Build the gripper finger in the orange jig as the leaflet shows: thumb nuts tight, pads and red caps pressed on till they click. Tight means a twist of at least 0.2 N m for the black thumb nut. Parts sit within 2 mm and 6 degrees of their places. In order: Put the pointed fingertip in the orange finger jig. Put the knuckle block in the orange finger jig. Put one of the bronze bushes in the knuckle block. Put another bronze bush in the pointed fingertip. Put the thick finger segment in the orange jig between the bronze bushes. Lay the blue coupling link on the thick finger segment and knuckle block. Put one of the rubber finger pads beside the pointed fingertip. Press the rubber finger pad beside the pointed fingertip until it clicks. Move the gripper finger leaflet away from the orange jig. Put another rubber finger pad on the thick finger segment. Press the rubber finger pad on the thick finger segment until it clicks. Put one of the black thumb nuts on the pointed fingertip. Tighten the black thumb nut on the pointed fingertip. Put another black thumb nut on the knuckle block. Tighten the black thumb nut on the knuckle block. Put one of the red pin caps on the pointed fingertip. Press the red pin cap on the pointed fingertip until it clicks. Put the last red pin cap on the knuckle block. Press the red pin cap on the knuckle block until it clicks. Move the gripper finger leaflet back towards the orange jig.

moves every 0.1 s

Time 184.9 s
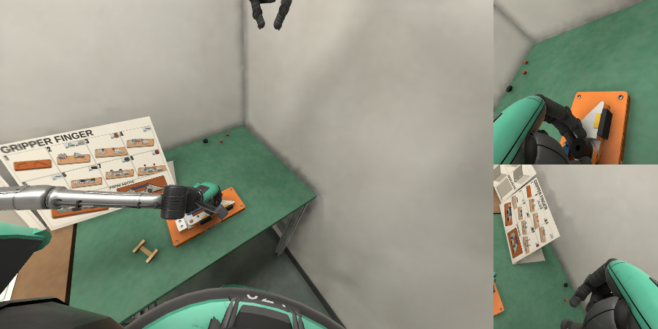C547 R513508354500600500409500542007t516531625i515563625m506543574r490541566l479539559e578502288 L474627324500600500467500406021t515472625i524436626m507435625r490459562l479460556e388548282

L499500499499537500500t500495499
L499500500500539500500t500497499e492484492
L499500500500536499500m500502499
L499500500500534499500t499498499
L499500500500534500500i500502500r500500501l500500501
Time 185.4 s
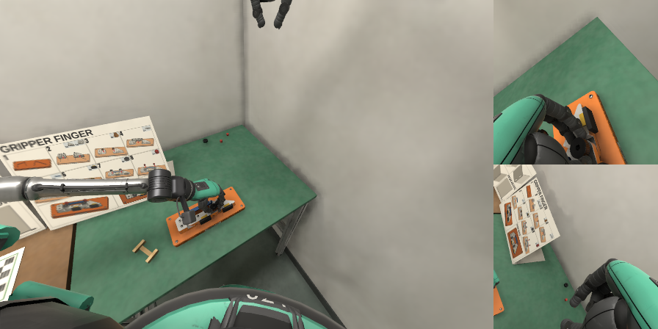C547 R513508354500600500409500542007t516531625i515563625m506543574r490541566l479539559e578502288 L474626324500600500418500442020t516471624i524436626m506435626r490459563l479460557e385541279

L499500500500533500500t499497499
L499500500499533500500t499495499i499504499m500503499
L499500500499533500500r500500498l501500499
L500500500499538500500l501500498
L500500500500546500500e516512520
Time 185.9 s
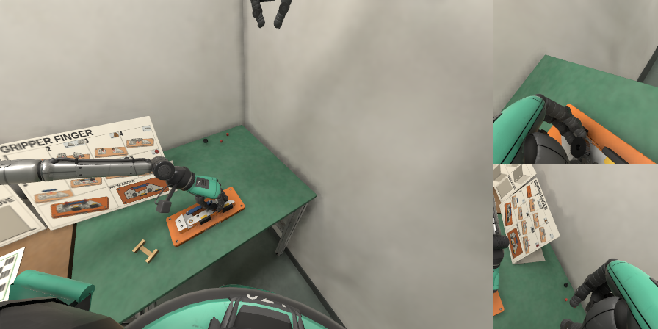C547 R513508354500600500409500542007t516531625i515563625m506543574r490541566l479539559e578502288 L473627325499600500400499498020t516471624i524436626m506435625r490459562l479460556e388540285

L500500500499553500500t499496499r500500499
L500500500499558500500
L500500500499561500500
L500500500499563500500e541506536
L500500500499563501500
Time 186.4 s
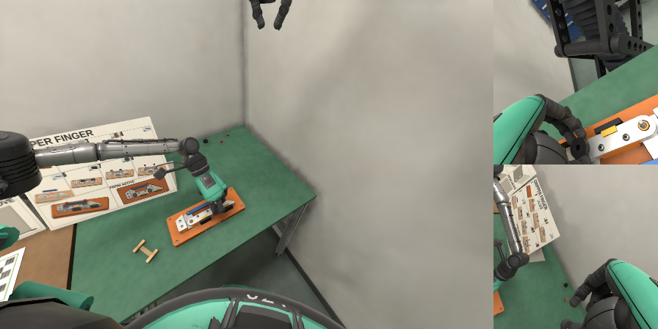C547 R513508354500600500409500542007t516531625i515563625m506543574r490541566l479539559e578502288 L474627325501600501443500582020t515471624i524436626m506436625r490459561l479460555e403546300

L500500500500563501500e544500530
L500500500500563501500
L500500500500563501500e540492522
L500500500500561502500
L501500500501555502500r500499499l500499499e527490512
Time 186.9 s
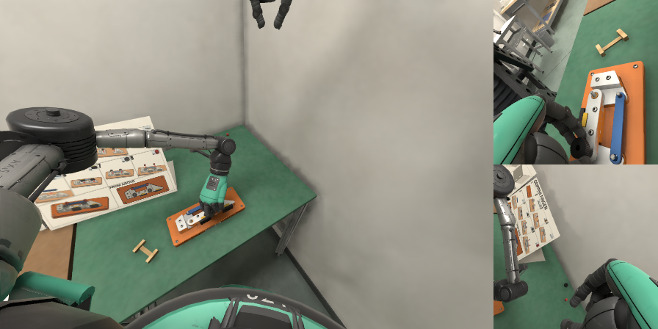C547 R513508354500600500409500542007t516531625i515563625m506543574r490541566l479539559e578502288 L474627325501600500545499589020t515471624i524436626m506436625r490459561l479460555e422544312

L501500500501544501500
L500500500500529501500t500495499
L500500500500516501500
hold
hold
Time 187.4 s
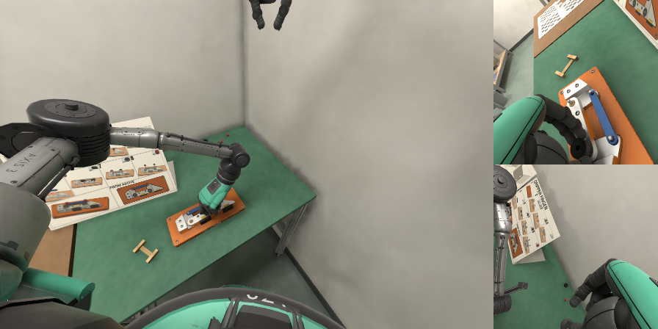C546 R513508354500600500409500542007t516531625i515563625m506543574r490541566l479539559e578502288 L474627325500600500581500559020t516471624i524437626m506436625r490458560l479459555e427542314

L501499500500497501500i500503499
L501499500500491501500t500498500i500501500m500501500
L501499500500479500500t500501500i500499500m500499500
L500499500501467500500t500501500e489503496
L500499500500455500500t501502500i500498500m500499500
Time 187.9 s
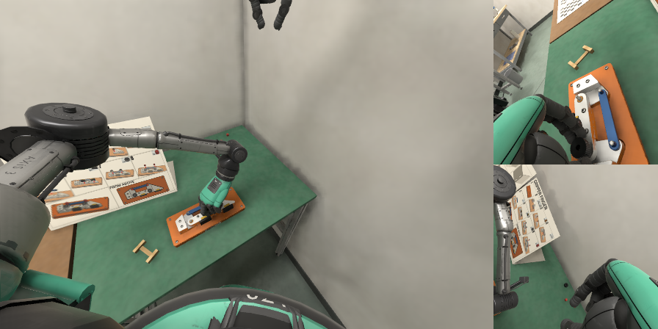C547 R513508354500600500409500542007t516531625i515563625m506543574r490541566l479539559e578502288 L474627325499600500562500578023t515472624i524435626m507434626r490458560l479459555e425543313

L499499501500447500500t500503500i500498500m500498500e476504490
L499499500500443499500t500503500i500497500m500497500
L499500500500442499500e464501482
L499500499500442499500i500498500
L499499499500443500500r500500502l500500502
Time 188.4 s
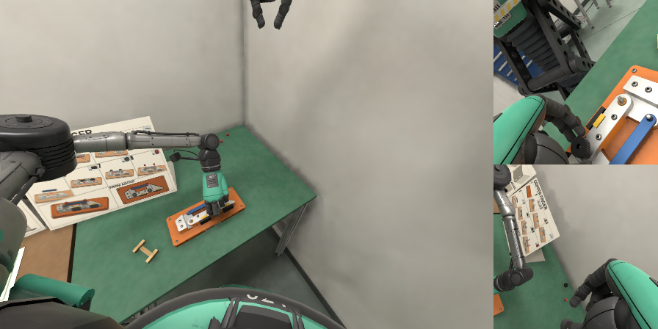C547 R513508354500600500409500542007t516531625i515563625m506543574r490541566l479539559e578502288 L474626325499600500471500596029t515475624i524432626m507431626r490458560l479459555e410545306

L499499499500443500500r500502503e460498470
L499500499500442499500r500501504
L499500499501442499500r500501503l500500502e463491465
L499500498501444499500
L500499499501450499500r500500502
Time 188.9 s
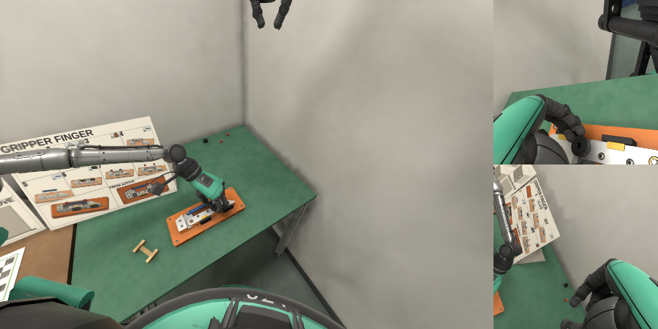C547 R513508354500600500409500542007t516531625i515563625m506543574r490541566l479539559e578502288 L474627325499600499404499528029t515476624i524431626m507431626r490460565l478459558e392542290

L500500498501457499500l500501501
L500499498501461500500
L501499498500464500500
L502499498500465499500l501501501
L502500498500466499500e494511486
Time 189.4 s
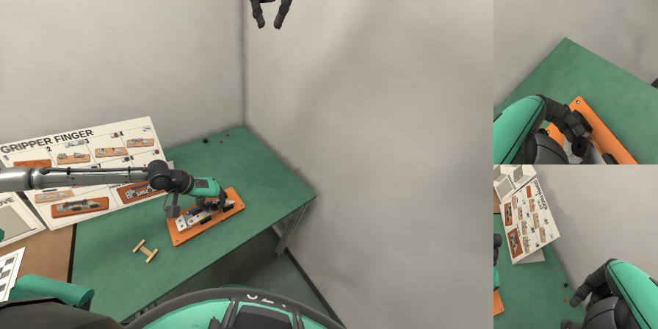C547 R513508354500600500409500542007t516531625i515563625m506543574r490541566l479539559e578502288 L473626325499600499408499460030t515476624i524431626m507431626r490460566l478461559e385540281

L501500499501465500500
L499501500501462501500t500499500i499502500m500501500
L500500501501467500500t500497500i499503500m500502500
L501500501501478499500t500493499i499505499m500504499r500500499
L500501501501492500500t501486497i499508498m500507498r500500497l500500498
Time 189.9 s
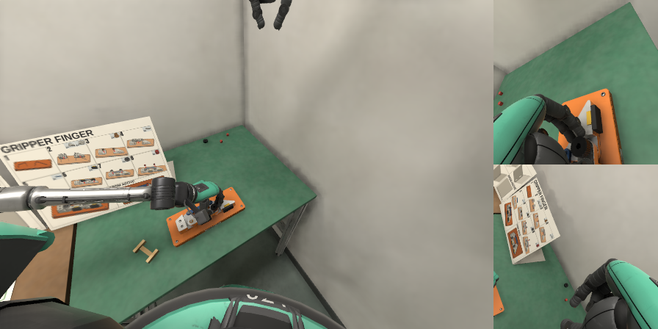C546 R513508354500600500409500542007t516531625i515563625m506543574r490541566l479539559e578502288 L474627324501600499440500420026t515474624i523433626m507432626r491460566l479461560e385546278

L500501500500502500500t502480494i499511497m499510496l500500497
L499501500500515501500t502483494i499509497m499508497r500500497l501500497
L499501500499528501500t501483494i499510497r500500497l501499497
L499501500500535500500t500485495
L500501500500536499500t500486496r499500497l500500498
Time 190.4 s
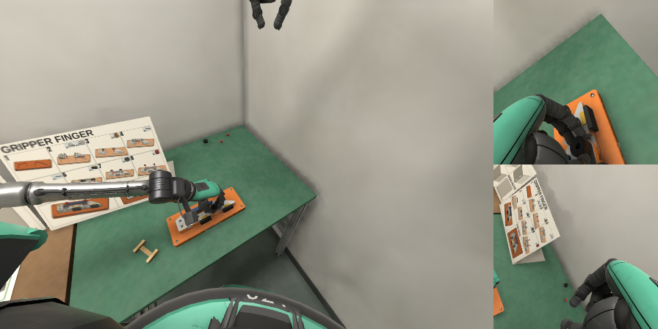C546 R513508354500600500409500542007t516531625i515563625m506543574r490541566l479539559e578502288 L474627325500600499420499440018t516469623i524435625m506436624r491460561l479460555e384544278

L500501500500534500500r499500497l500500498
L500501500500534500500t500487496i499509498m500506498l500500498
L499501500499537500500t500487496i499508498r500499497l500499498
L499501500499539500500t500488497m500505499
L500501500499543500500t500489497i499507498l500499499
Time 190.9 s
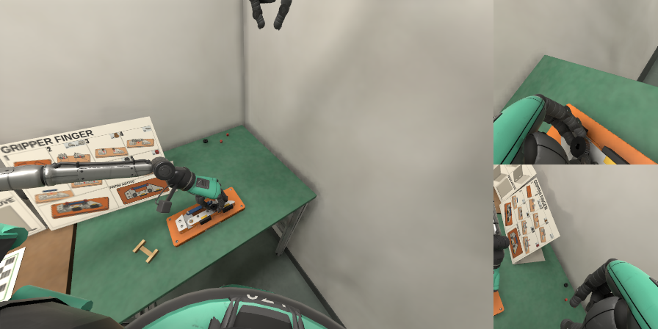C546 R513508354500600500409500542007t516531625i515563625m506543574r490540566l479539559e578502288 L473627325499600500400499497018t516469624i524436625m506436624r490459557l479460552e388543284

L500501500500549500500t500490497m501504498r500499499l500499499e522508528
L500501500499556500500t500491498m501504499
L500501500499559500500t500492498i499506499m500503499r500499499l500499499
L501501500499560500500r500499499e540506536
L501501500500560501500i499505499r499498499
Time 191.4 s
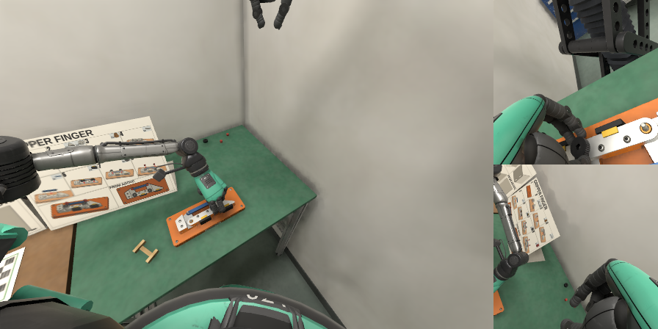C547 R513508354500600500409500542007t516531625i515563625m506543574r490541566l479539559e578502288 L474627325501600500439500579019t515470624i524436625m506436625r490458556l478458551e402547299

L501501500500560501500t500493498
L500501499500559501500m500502499e540501525
L501501499500559501500t499494499i499504499e539493523
L501501499500560502500
L501501499500559502500t499492498e530492514
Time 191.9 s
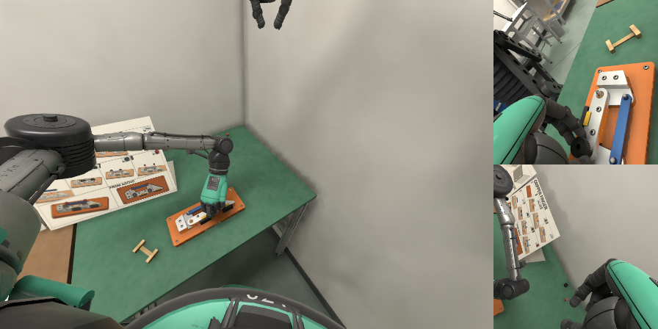C547 R513508354500600500409500542007t516531625i515563625m506543574r490541566l479539559e578502288 L474627325501600500526500597020t516471624i524436625m506436624r489457556l478458551e420546311

L500501499500552501500i499505499
L500500500500543501500
L501501500500529501500t499493498
L501501500501516501500
L500500499501507501500i499505498
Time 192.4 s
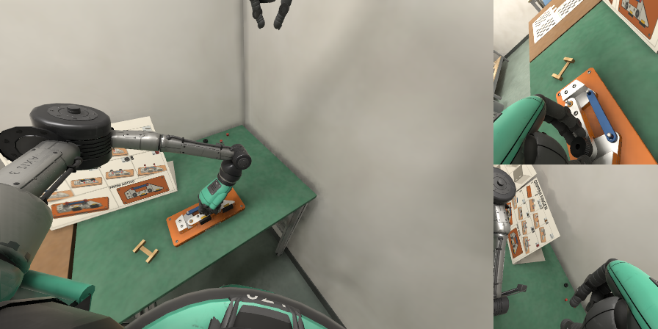C547 R513508354500600500409500542007t516531625i515563625m506543574r490541566l479539559e578502288 L474627325500600500584500554019t515470624i524435626m506436624r489457556l478458551e427544314

L500500500
hold
Lt500491497i499506498m501503499
Lt501489497i499507498m500504499
L501500499500498500500t500495499i500503499m500502500
L501498499500494500500t500501500i500499500m499500500e499498500
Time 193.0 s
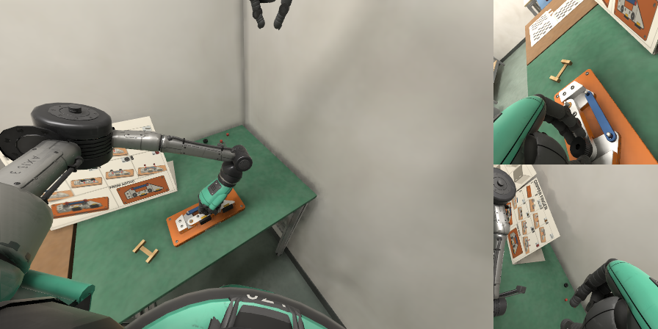C547 R513508354500600500409500542007t516531625i515563625m506543574r490541566l479539559e578502288 L474627325499600501585500553019t515470624i524435625m506435625r489457556l478458551e427544314

L500498500500484499500m500499500
L499498501500471500500t500502500i500498500m500498500
L499498500500458500500t500502500i500498500m500498500e487505495
L499499500500448500500
L499500501500443499500t500502500r500501501l500501501
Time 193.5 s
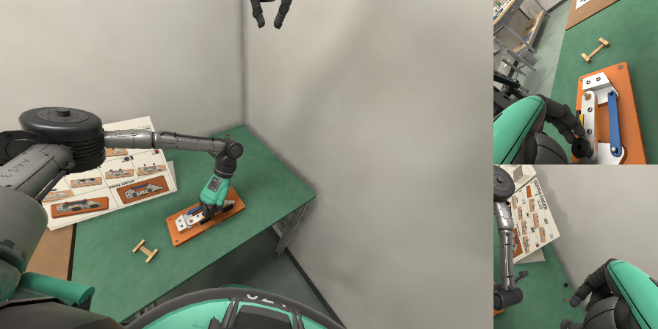C547 R513508354500600500409500542007t516531625i515563625m506543574r490541566l479539559e578502288 L474626325499600501545500590025t515473624i524432625m506433625r489457556l478458551e422545312

L499500500500441499500i500499500m500499500r500501502e468503484
L499500500500441499500t500502500i500499500r500502506l501502505
L498499500500441500500m501499500r500501504l501501503
L498500499500441499500r500501507l501501506e458498471
L499499499500441499500t500501501m500499500
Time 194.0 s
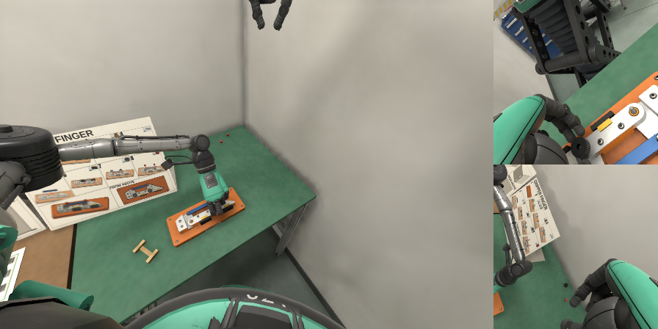C547 R513509354500600500409500542007t516531625i515563625m506543574r490541566l479539559e578502288 L474627325499600500447499585028t515475624i524431625m506432625r490459562l478460556e405546301

L499500499500440499500r500501503l500501504
L499500499500440499500r500500502
L499499499501445499500e470490466
L500499499501452500500
L501499499501458500500l501500500
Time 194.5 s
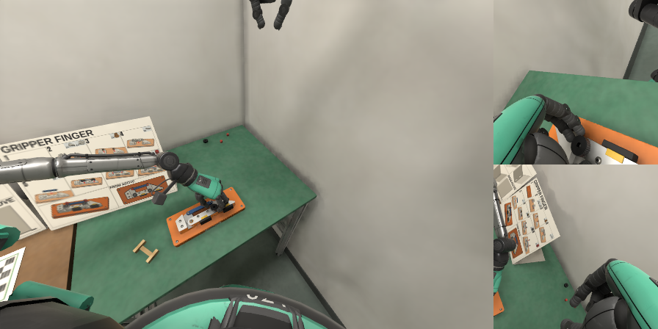C546 R513508354500600500409500542007t516531625i515563625m506543574r490541566l479539559e578502288 L473627325499600499400499504030t514476625i524431625m506431625r490459566l478461559e389543286

L501499499501461499500
L501499498501464499500
L501500498500465499500
L501500499500464500500e495512488
L501500499500462500500
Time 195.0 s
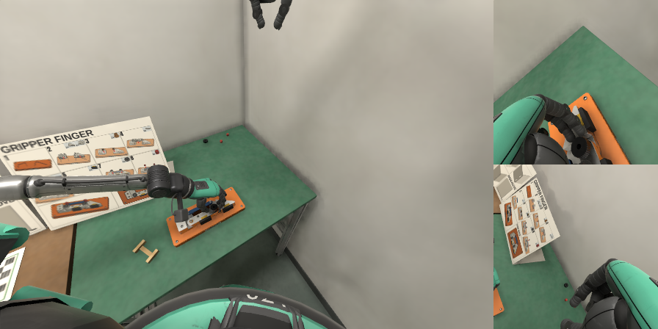C547 R513508354500600500409500542007t516531625i515563625m506543574r490541566l479539559e578502288 L474627324500600499417499444030t514476625i524431625m506431625r490459566l479461559e384543278

L500501500501464500500t501495500i500504500m500504500
L501500501501474500500i500505500
L501501501501487500500m500504500
L501501500500499500500t500495499m500501500
L500501500500510501500t501490497i499503499m500503499r500500497l500500498
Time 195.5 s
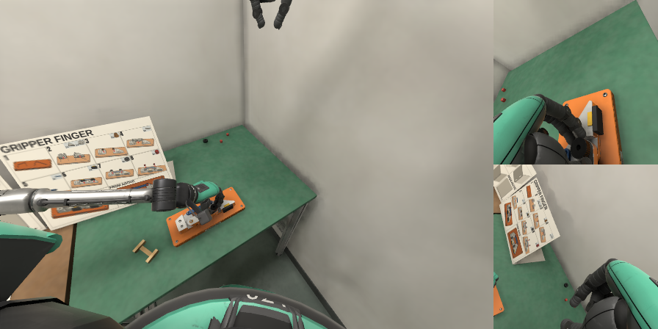C547 R513508354500600500409500542007t516531625i515563625m506543574r490541566l479539559e578502288 L474627324501600500442500418022t515472625i524435625m506435625r490459566l479461559e385547278

L499501500500524501500t501486496i499504498m500504498l501500497
L499501500500534500500t501489497r500500497
L499500500500537500500t500490497i499506498m500505498r500500497l501499497
L499500501500535500500t500488497i499508499m500506498
L500500501500535500500t500486496i499509498m500508498r500500497l500500498
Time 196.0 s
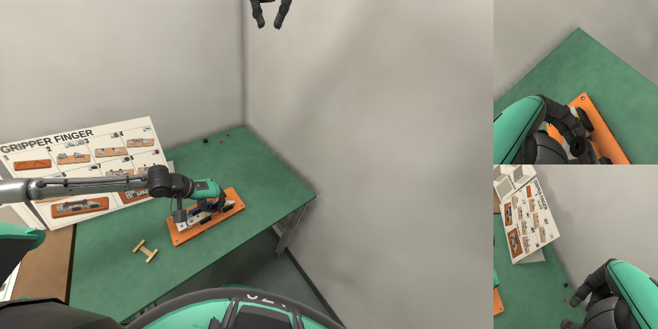C547 R513508354500600500409500542007t516531625i515563625m506543574r490541566l479539559e578502288 L473627324499600500409499457019t516469624i523435625m506435624r490459561l479460555e385544278

L500500501500537500500m500507498r500499497l500500498
L500501500499540500500t500487496i499507498m500506498l500500498
L500501500499543499500t500489497i499505498m500504498r500499497l500499498
L501500500499550499500t500491498i499504499m500503499l500499498
L501500499500556500500t499492498r500499498e529508534
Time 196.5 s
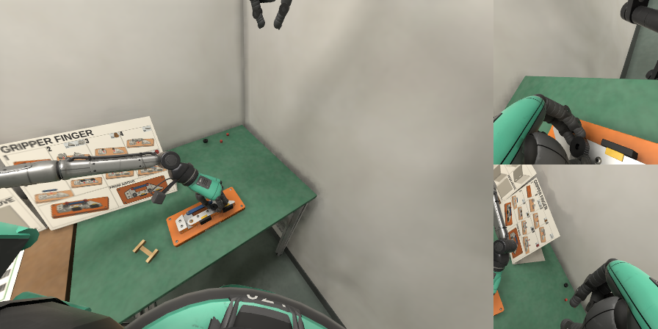C547 R513508354500600500409500542007t516531625i515563625m506543574r490541566l479539559e578502288 L474627325500600500404500527019t516470624i523435625m506436625r490458557l479460552e391546288

L501500499500559500500l500499499
L501501500500560501500r500499499
L501501500499560501500
L501500500500560501500t499492498i500504499e543503531
L501500499500560501500
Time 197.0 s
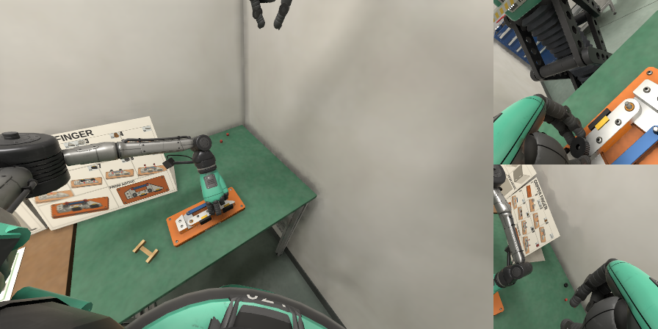C547 R513508354500600500409500542007t516531625i515563625m506543574r490540566l479539559e578502288 L474627325501600500473500596019t515470624i523435625m506436625r490457556l478459551e409550304

L501501499500560502500t499493498m500502499e540493524
L500501500500560502500
L500500500501559501500i499503499e530491515
L500500500501553501500m500503499
L500500500501544501500t500491498i499505499m500504499
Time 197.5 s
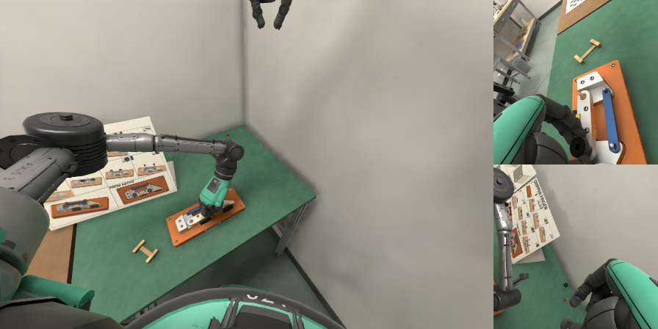C547 R513508354500600500409500542007t516531625i515563625m506543574r490540566l479539559e578502288 L474627325501600500566499575020t515470624i524435625m506435625r490457556l478459551e424546312

L500501500501530501500t500490498
L500500500500517501500m500505499
L500500500500507501500m500504499
Lt499492498i500504499m500503499
Lt499494498i500503499m500502499
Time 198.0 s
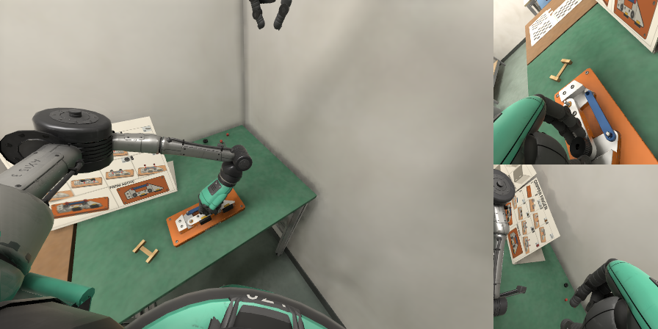C547 R513508354500600500409500542007t516531625i515563625m506543574r490541566l479539559e578502288 L474627325500600500585500552019t515470624i524435625m506436625r490457556l478459551e427546313

Lt499496498i500502499m500501499
Lt499497499r500500501l501500501
Lt500495499i499503499m500502499r500501502l501501502
Lt500490498i499505499m500504499r500500502
L499501500t501486496i499507498m500506498r499500500l500500501
Lr499499498l500499499
hold
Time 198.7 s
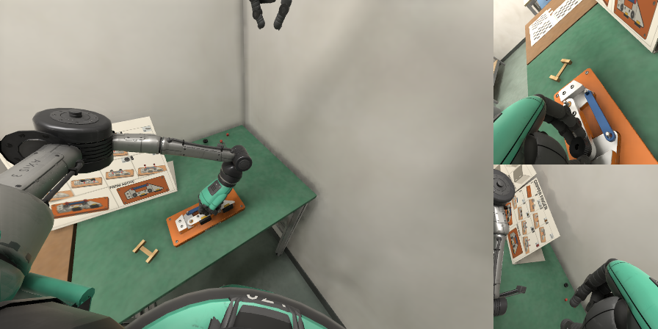C547 R513508354500600500409500542007t516531625i515563625m506543574r490541566l479539559e578502288 L474628325500600500585500552019t515470624i524436625m506436624r490458557l478459552e427546313

Lt500488497i499505499
Lt500489497m500505499l500500499
hold
L500500500500498500500t500494498i500503499m500502499
L500499500500495500500t500499500i500500499m500500499l500500501
L500499500500486500500t500501500i500499500m500499500
L500498501500473500500t500501500i500498500m500498500e494501498
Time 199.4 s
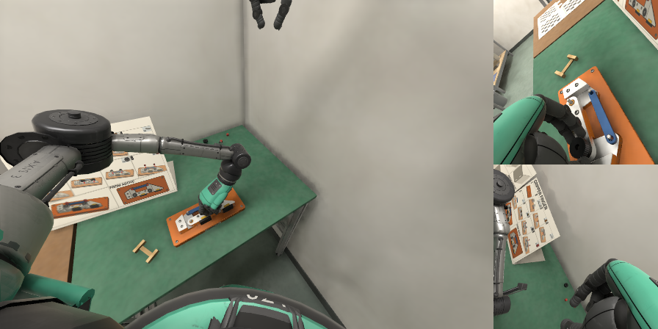C547 R513508354500600500409500542007t516531625i515563625m506543574r490541566l479539559e578502288 L474627325500600500578500563022t514471624i524435625m506434625r489457556l478458552e426546313

L499498501500459500500t501502500i500498500m500498500
L499499501500449500500i500498500m500498500
L499500500500443500500e474506488
L499500500500441500500t500502500r500501502l501500501
L499500500500441499500t500502500r500502504
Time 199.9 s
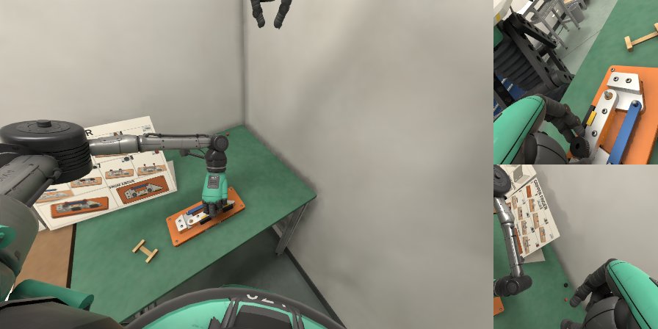C547 R513508354500600500409500542007t516531625i515563625m506543574r490541566l479539559e578502288 L474627325499600500497500600026t515474624i524433625m506432625r489458558l478458552e416548308

L499499500501441499500t500502500i500499500r500501503l501502503e460499475
L499499499501441499500m500499500l500501503
L499499499500441499500r500500502
L499500498500441499500l500500502e461492466
L500500499501441499500r500500502
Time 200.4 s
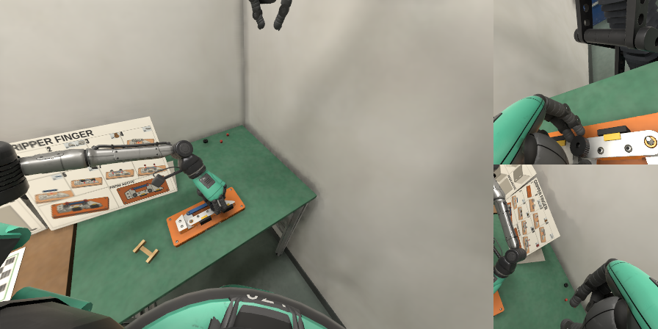C547 R513508354500600500409500542007t516531625i515563625m506543574r490541566l479539559e578502288 L473627325499600499413499549028t515475624i524432625m506431625r490459561l478460556e397547294

L500499499501445499500r500500502l501500502
L500499498501452499500
L500499499501457500500r500500502
L501499499501460500500l500500501
L501499499500462499500r500500502l500501501
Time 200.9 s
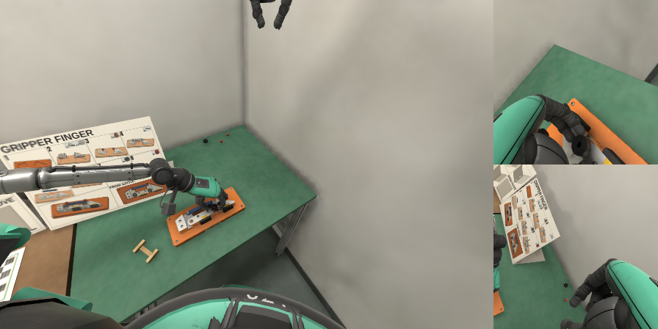C547 R513508354500600500409500542007t516531625i515563625m506543574r490541566l479539559e578502288 L473627325499600499404499472029t515475624i524431625m506431625r490459564l478460558e386543281

L501499498500464499500r500501501
L501499498500464499500r500501501e495510487
L501500499501462500500l501500501
L500501499501464500500t500496500i500503500m501503500r500500501
L501500501501474500500
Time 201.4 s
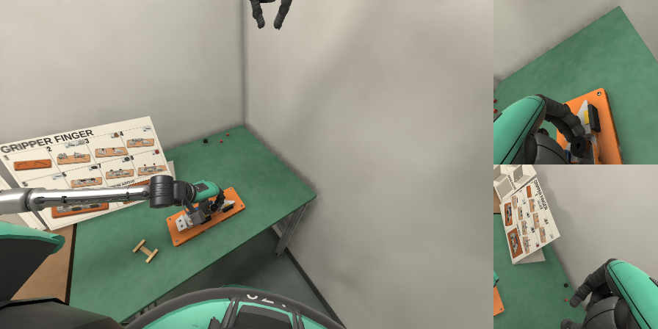C547 R513508354500600500409500542007t516531625i515563625m506543574r490541566l479539559e578502288 L474627324501600499438500422025t515473624i524433625m506433625r490460566l479461559e384547277

L501501501501487500500t500496500i500503500m500504500
L500501501500499500500t500499500i499499500m500499500
L500501500500510500500t501492498i499503499m500503499r500500499l500500499
L499501500500524501500t502484495i499507498m500506497r500500497l500500497
L500501499500534501500t502480493i499509498m499509497
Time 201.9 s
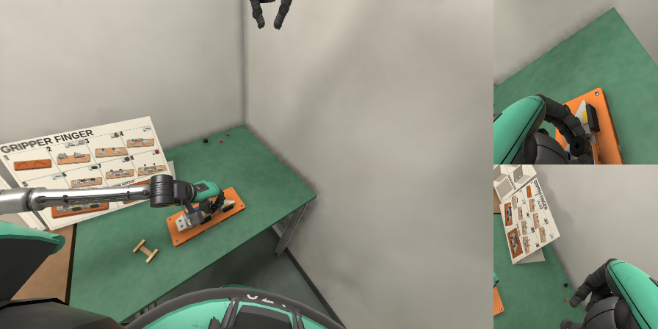C547 R513508354500600500409500542007t516531625i515563625m506543574r490540566l479539559e578502288 L474628324500600500427499432019t516469623i524434625m506435624r490460564l479461558e384547277

L500500500500537500500i499509498r500500497l501500497
L500500501500535499500t501483495i499510498r500500497l501499498
L500500501500535499500l501499498
L500501501500537500500r500500497l500500498
L500501501500540500500t500485495i499508497m500506498l500500498
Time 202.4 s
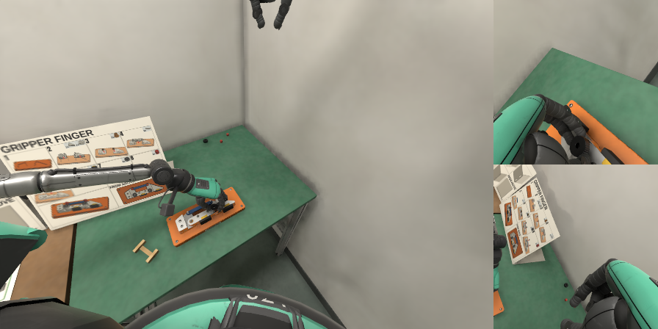C546 R513508354500600500409500542007t516531625i515563625m506543574r490541566l479539559e578502288 L473628325500600500401500488018t516469624i524435625m506436624r490460560l479460554e386545281

L500501500499543500500t499487496i499507498m500505498r500499497l500500498
L500501500499550500500t499489497i499506498m501504499l500499498
L500501500499556500500t499490497r500499498l500499498e529512533
L501501500500559500500r500499498
L501501499500560501500l500499499e539507536
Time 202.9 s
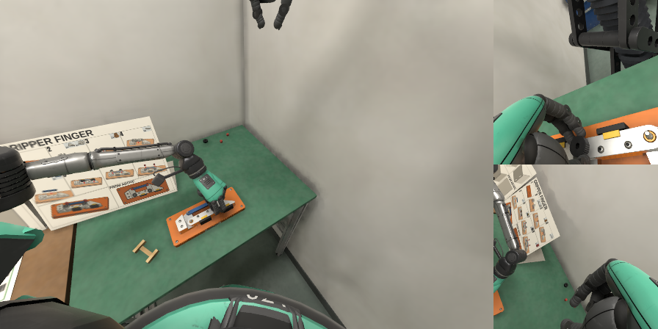C547 R513508354500600500409500542007t516531625i515563625m506543574r490541566l479539559e578502288 L474628325501600500429500571019t515469624i524435625m507435625r490458557l478459551e397550294

L500501499500560501500r500499499
L500501499500560502500
L500501499500560502500e541500527
L500501500500560502500e539494524
L500501500500560502500
